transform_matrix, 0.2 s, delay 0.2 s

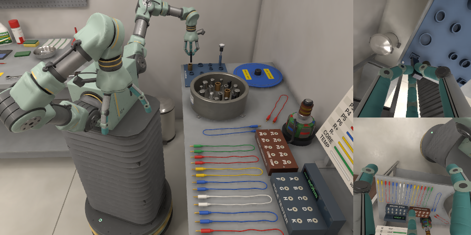R 290 -317 1233, 0 0 -100, 0 100 0, 142, tips 0 -82 147, 71 41 147, -71 41 147. L 189 698 948, 0 1 -100, 98 -18 0, 5, tips 0 14 146, 5 -3 143, -11 -6 146. Base. Camera 667 -841 1707, -28 73 -63, 94 34 -2
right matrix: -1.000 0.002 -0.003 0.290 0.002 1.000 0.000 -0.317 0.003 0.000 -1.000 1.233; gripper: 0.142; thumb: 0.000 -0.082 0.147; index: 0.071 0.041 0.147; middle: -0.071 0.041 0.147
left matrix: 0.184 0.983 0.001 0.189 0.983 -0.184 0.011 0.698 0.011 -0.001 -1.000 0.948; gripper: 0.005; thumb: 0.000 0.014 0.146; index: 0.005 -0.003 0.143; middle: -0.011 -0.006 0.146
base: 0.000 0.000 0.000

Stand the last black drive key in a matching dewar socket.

right matrix: -1.000 0.002 -0.004 0.290 0.002 1.000 0.001 -0.318 0.004 0.001 -1.000 1.233
left matrix: 0.183 0.983 0.001 0.194 0.983 -0.183 0.009 0.693 0.009 0.000 -1.000 1.019; gripper: 0.000; thumb: 0.000 0.004 0.141; index: 0.003 -0.001 0.141; middle: -0.003 0.006 0.139
